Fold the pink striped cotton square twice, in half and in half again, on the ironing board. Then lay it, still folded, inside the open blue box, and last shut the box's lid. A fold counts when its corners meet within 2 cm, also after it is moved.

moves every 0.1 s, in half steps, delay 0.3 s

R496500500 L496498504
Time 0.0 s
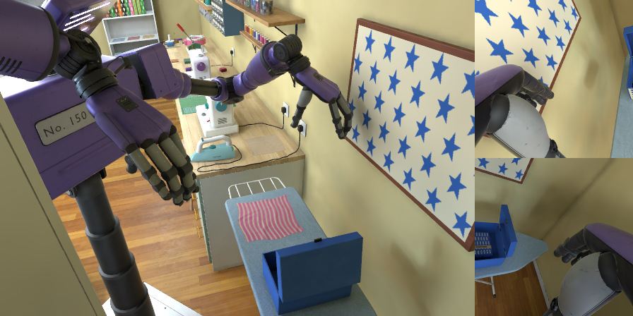C533 R442619417500600500585500447168t526481716i537682718m507683719r478684713l451681680e340496349 L571658543500600501415500552168t526519716i537317718m507317719r478316713l451319680e478649644

hold
R500498506 L496500502
R505498512500496500500
R508498519502494500500e536524479
R510498525502494500500e544528477
R514500529504492498500e548532474
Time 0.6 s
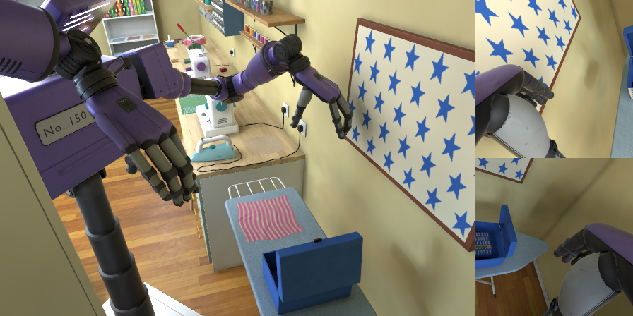C533 R442619418500600500586500449168t526481716i537682718m507683719r478684713l451681680e340496349 L571658543500600501415500552168t526519716i537317718m507317719r478316713l451319680e478649644

R519504535504490498500e552538470
R525504538506488500500e556542470
R504500496500500500500 L500502500
hold
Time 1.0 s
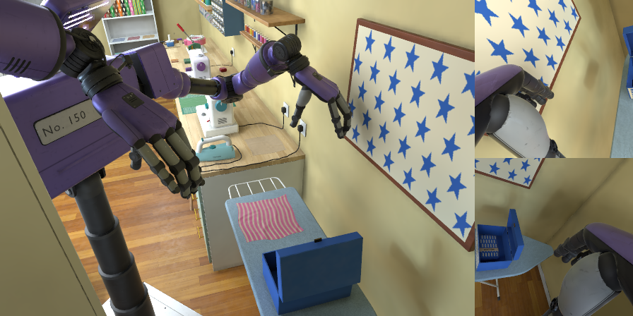C533 R445618424501600501588500453168t526481716i537682718m507683719r478684713l451681680e346498347 L570657544501600501415500552168t526519716i537317718m507317719r478316713l451319680e478649644

hold
R496498500
hold
hold
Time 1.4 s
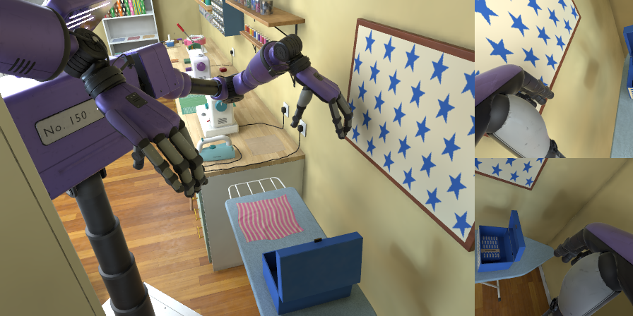C533 R445619423501600501588500453168t526481716i537682718m507683719r478684713l451681680e346499347 L571657543500600501415500552168t526519716i537317718m507317719r478316713l451319680e478649644

R496498504e508502501
Re495486518
Re490482527
Re488480531
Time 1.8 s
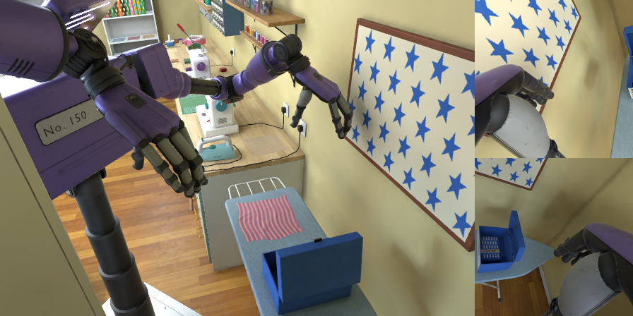C533 R446619423501600501588500453168t526481716i537682718m507683719r478684713l451681680e345498348 L571657543500600501415500552168t526519716i537317718m507317719r478316713l451319680e478649644

Re489480533
Re491482535
Re493484535
Re502492522
